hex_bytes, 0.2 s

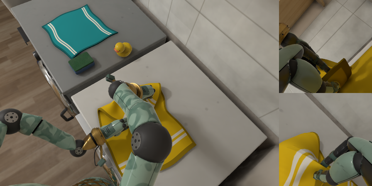R 52 630 282, 1 100 0, 90 -1 44, 0, tips 13 28 105, 14 43 105, 5 38 53. L 8 671 202, 66 62 43, -52 78 -34, 13, tips 13 -20 104, 13 -54 106, 5 -37 62. Camera 710, 5 90 44, 100 -6 0

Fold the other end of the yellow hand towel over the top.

800800800800800800FF9800800800800800800800800800802805810800800800EA07FF7E7801801824801800800800
